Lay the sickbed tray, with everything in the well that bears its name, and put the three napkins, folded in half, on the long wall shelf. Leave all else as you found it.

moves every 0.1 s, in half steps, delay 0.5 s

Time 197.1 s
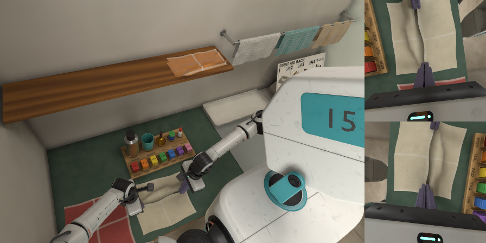C552 R529756344481598492460500592002e604670388 L485755325520598507539499408002e448651259

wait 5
R500504500 L500504500
R500508500 L500508500
R500510500 L500510500
R500510500 L500508500
R500508500 L500508500e499496506
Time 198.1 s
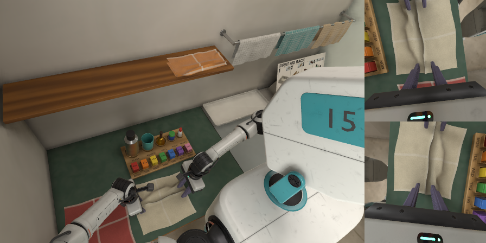C552 R529756344481598492460500592038e604670388 L485755325520598507539499408038e448651259

R500506500 L500508500
R500508500
hold
hold
R500508500500500500494 L500504500500500500494
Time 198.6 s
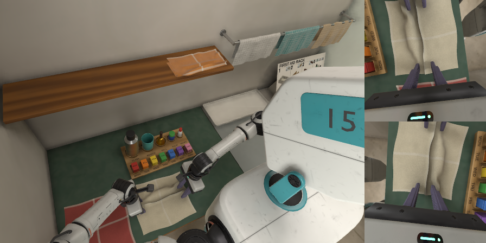C552 R529758344481598492460500592038e604671388 L485757325520598507539499408038e448651260

hold
hold
hold
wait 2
R502506501500500500494 L500504500500500500494
hold
